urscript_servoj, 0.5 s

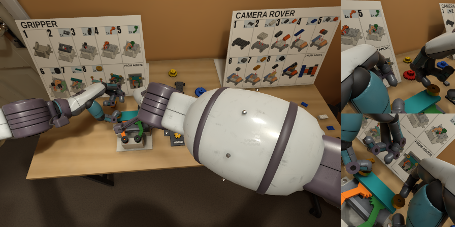R joints -23 130 56 117 73 -46 53, 737 -147 81, 0 0 -100, 93 38 0, 19, tips 24 32 133, 25 89 136, 9 54 92. L joints 122 45 -89 116 47 -41 88, 756 -51 95, 6 -59 -81, -96 17 -20, 15, tips 25 -33 133, 26 -84 135, 9 -54 93. Torso joints 287. Base. Camera 456 -235 601, 49 1 -87, 3 -100 0
servoj([-0.4091, 2.2727, 0.9703, 2.0419, 1.2768, -0.8065, 0.9276]) # right
rq_move(214) # right
set_thumb([0.024, 0.032, 0.133]) # right
set_index([0.025, 0.089, 0.136]) # right
set_middle([0.009, 0.054, 0.092]) # right
servoj([2.1211, 0.7773, -1.5594, 2.0244, 0.8248, -0.7218, 1.5397]) # left
rq_move(222) # left
set_thumb([0.025, -0.033, 0.133]) # left
set_index([0.026, -0.084, 0.135]) # left
set_middle([0.009, -0.054, 0.093]) # left
set_torso([0.287])
set_base([0.000, 0.000, 0.0000])

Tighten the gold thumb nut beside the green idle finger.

servoj([-0.4299, 2.3012, 0.9817, 1.9837, 1.3044, -0.7934, 0.8956]) # right
rq_move(223) # right
set_index([0.025, 0.082, 0.135]) # right
servoj([2.1071, 0.7717, -1.5582, 2.0238, 0.7940, -0.7226, 1.5540]) # left
rq_move(210) # left
set_thumb([0.022, -0.028, 0.136]) # left
set_index([0.026, -0.083, 0.135]) # left
set_torso([0.286])
set_base([0.000, 0.000, -0.0010])
